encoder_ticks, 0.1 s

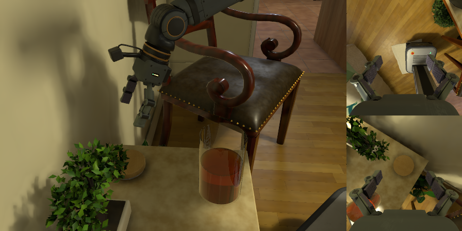R joints -1 37 69 37 -44 4, 488 -510 698, 45 -13 -88, -27 -96 0, 106. L joints 1 0 106 0 -107 0, 423 216 799, 0 0 -100, 0 -100 0, 106. Torso joints 738. Camera 763 17 1067, -51 -67 -54, -78 62 -3
2034,2466,2833,2472,1548,2090,106,2058,2048,3253,2047,833,2048,106,738

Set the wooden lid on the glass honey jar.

2035,2465,2829,2472,1551,2086,106,2057,2046,3252,2045,835,2047,106,713
